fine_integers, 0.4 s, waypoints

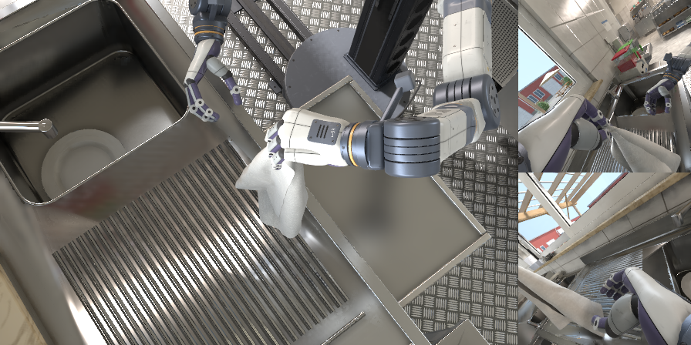R 618 149 1041, 0 95 -31, 100 0 0, 41, tips 15 19 124, 21 74 126, 4 75 125, -12 76 122, -28 77 109. L 634 342 1246, 20 -28 -94, -54 77 -34, 0, tips 15 -43 124, 22 -51 126, 5 -48 125, -12 -47 122, -28 -49 109. Camera 881 578 2056, -22 -26 -94, -80 60 2
61811,14929,104070,-14354,-14395,-10385,4108,1519,1854,12447,2094,7394,12572,409,7530,12519,-1242,7594,12180,-2766,7728,10928,63368,34178,124627,-8964,28566,-4960,0,1469,-4318,12404,2182,-5097,12589,455,-4799,12545,-1244,-4668,12200,-2770,-4907,10944

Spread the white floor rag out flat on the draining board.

60232,16345,104218,-14298,-14335,-10440,2622,1526,2654,12346,2092,6743,12469,410,7029,12466,-1241,7074,12179,-2766,7305,10928,63379,34181,124660,-8951,28570,-4966,0,2109,-8149,10082,1854,-2681,11378,475,-3595,11917,-1244,-4661,12200,-2794,-4878,10868
